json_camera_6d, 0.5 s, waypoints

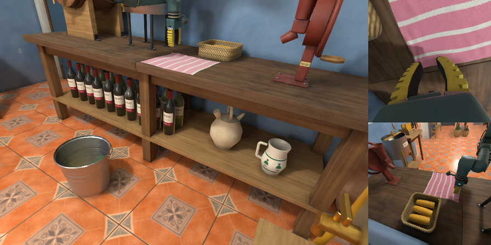R -55 -441 1144, -2 82 57, -53 48 -70, 35. Base. Camera 980, 7 -85 -51
{"arm": {"position": [-0.055, -0.441, 1.144], "rotation": [0.850, 0.316, -0.422, -0.527, 0.475, -0.705], "gripper": 0.035}, "base": [0.000, 0.000, 0.000]}

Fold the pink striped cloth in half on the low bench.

{"arm": {"position": [-0.033, -0.419, 1.199], "rotation": [0.850, 0.317, -0.421, -0.524, 0.412, -0.746], "gripper": 0.035}, "base": [0.000, 0.000, 0.000]}
